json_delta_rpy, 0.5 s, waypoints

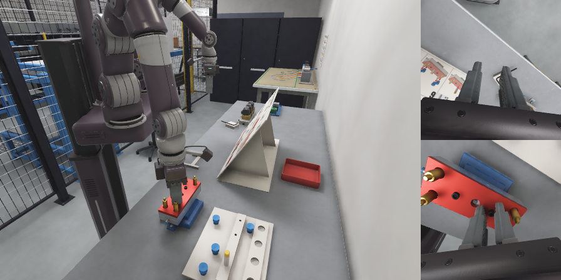R 218 -431 936, 0 -1 -100, 16 -99 1, 17. L 386 133 1086, 0 0 -100, 5 100 0, 30. Base. Camera 247 -892 1353, 13 88 -47, 99 -14 0

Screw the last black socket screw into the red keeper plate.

{"right": {"position": {"x": -0.1, "y": -0.1, "z": 0.9}, "rotation": {"roll": 0.4, "pitch": 0.0, "yaw": 67.9}}, "left": {"position": {"x": -0.1, "y": -0.1, "z": 0.1}}, "base": {"forward": 0.0, "left": 0.1, "turn_left": 0.0}}
